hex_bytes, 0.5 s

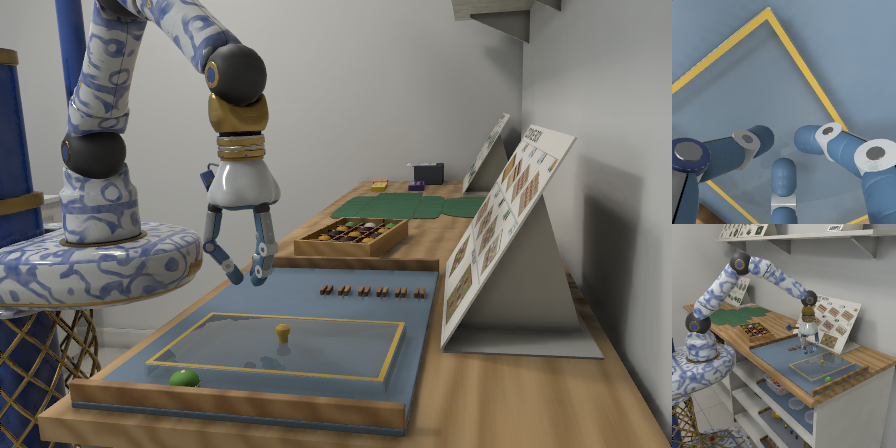R -120 207 753, 0 100 0, 98 0 19, 17, tips 0 -16 147, 14 8 146, -14 8 146. Base. Camera 307, -1 19 98, 100 4 0

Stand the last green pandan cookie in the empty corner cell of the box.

3C85577EA7F67EB692E18800800800800800800800800800800800800
